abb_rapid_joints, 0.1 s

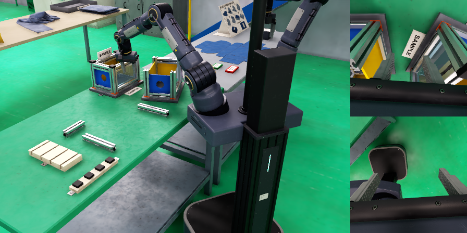R joints -14 -6 -12 106 -22 82 5, 333 -296 351, 0 0 -100, 0 -100 0, 110. L joints 2 45 -32 69 21 56 108, 594 374 162, 20 -16 -97, 62 79 0, 52. Torso joints 595. Base. Camera -1194 837 888, 81 -33 -49, -38 -92 0
T_ROB_R: MoveAbsJ [-14.4,-6.4,-12.4,105.6,-21.5,82.0,5.4], vmax, fine, tool0;
T_ROB_R: g_MoveTo 110.0;
T_ROB_L: MoveAbsJ [2.0,45.1,-31.9,69.4,20.6,56.0,107.5], vmax, fine, tool0;
T_ROB_L: g_MoveTo 51.6;
Set_torso [594.8];
Set_base [0.0,0.0,0.0];

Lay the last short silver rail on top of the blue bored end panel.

T_ROB_L: MoveAbsJ [8.9,44.6,-30.8,68.3,20.8,57.7,99.7], vmax, fine, tool0;
Set_base [0.1,0.0,0.0];
